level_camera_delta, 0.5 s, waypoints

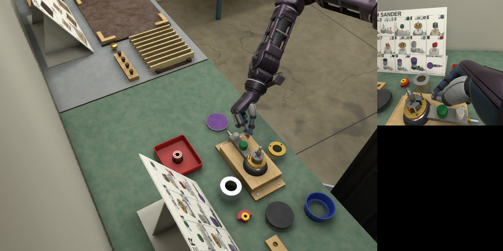R 172 728 565, 21 73 -65, -95 -1 -32, 0, tips 13 33 105, 14 45 106, 5 37 56, -8 34 50, -18 34 45. Base. Camera 861, 0 78 63, 100 0 0

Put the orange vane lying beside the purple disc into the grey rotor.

R515512474500500500500t501506497i501492498m500500500r500500501l500500500 B500500500
